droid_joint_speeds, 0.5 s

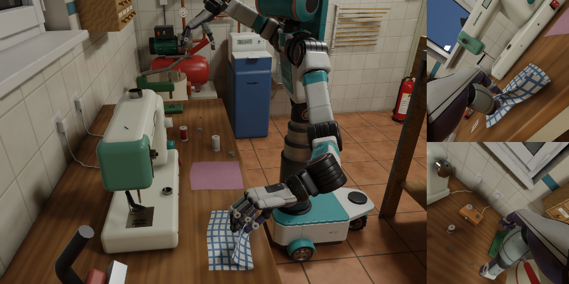R joints 128 12 -83 103 -96 97 -90, 472 90 321, 0 0 -100, 100 0 0, 93, tips 15 -10 122, 21 103 119, 4 105 123, -13 105 119, -28 101 98. L joints 15 51 60 60 72 -73 -73, 404 775 40, 43 19 -88, -90 10 -42, 10, tips 15 -43 121, 21 -56 121, 4 -80 123, -12 -81 120, -28 -82 106. Torso joints 263. Camera 518 1349 574, -7 -88 -46, -100 9 -3

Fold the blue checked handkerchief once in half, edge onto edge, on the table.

[0.00, 0.00, 0.00, -0.01, 0.00, 0.00, -0.01, 0.00, 0.000, 0.000, 0.000, 0.000, 0.000, 0.000, 0.000, 0.000, 0.000, 0.000, 0.000, 0.000, 0.000, 0.000, 0.000, 0.32, 0.28, -0.75, -0.18, -0.30, -0.01, 0.33, 1.00, 0.000, 0.000, 0.000, 0.000, 0.000, 0.000, 0.000, 0.000, 0.000, 0.000, 0.000, 0.000, 0.000, 0.000, 0.000, 0.000]
